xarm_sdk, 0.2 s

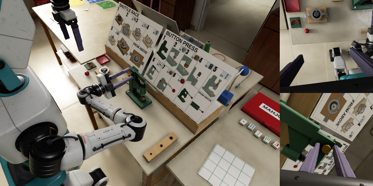R 535 -3 192, 100 -8 0, 3 40 91, 38. L 379 225 343, 0 0 -100, 0 -100 0, 128. Base. Camera 107 -556 833, 44 49 -75, 74 -67 0
right.set_servo_cartesian([535.1, -2.7, 192.2, 90.0, 23.9, 85.6])
right.set_gripper_position(250)
left.set_servo_cartesian([378.6, 224.9, 343.2, 180.0, 0.0, 0.1])
left.set_gripper_position(850)
base.move(0.0, 0.0, 0.0)

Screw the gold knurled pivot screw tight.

right.set_servo_cartesian([534.7, -0.9, 192.2, 90.0, 24.0, 85.6])
right.set_gripper_position(223)
left.set_servo_cartesian([378.6, 225.0, 343.2, 180.0, 0.0, 0.1])
base.move(0.1, 0.0, 0.0)
